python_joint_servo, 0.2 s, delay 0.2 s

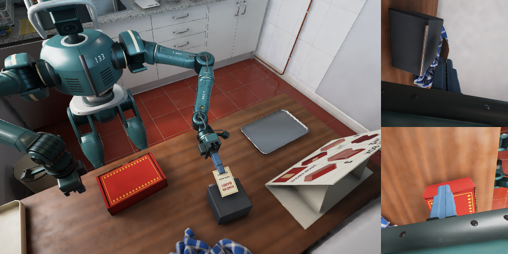R joints 118 24 -120 78 -61 78 -49, 535 -144 1000, 0 1 -100, -100 -6 0, 0. L joints 80 57 -96 93 -6 -28 7, 678 290 979, 97 -14 -21, 21 -3 98, 0. Torso joints 357. Base. Camera 963 12 1637, -58 32 -75, 47 88 1
right.servo_j([2.052, 0.423, -2.101, 1.370, -1.067, 1.370, -0.852])
right.gripper.move(0.000)
left.servo_j([1.394, 0.994, -1.671, 1.619, -0.113, -0.488, 0.117])
left.gripper.move(0.000)
torso.move(0.357)
base.move(0.000, 0.000, 0.000)

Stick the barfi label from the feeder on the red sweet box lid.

right.servo_j([2.048, 0.411, -2.097, 1.362, -1.065, 1.370, -0.847])
left.servo_j([1.399, 1.027, -1.673, 1.695, -0.101, -0.534, 0.105])
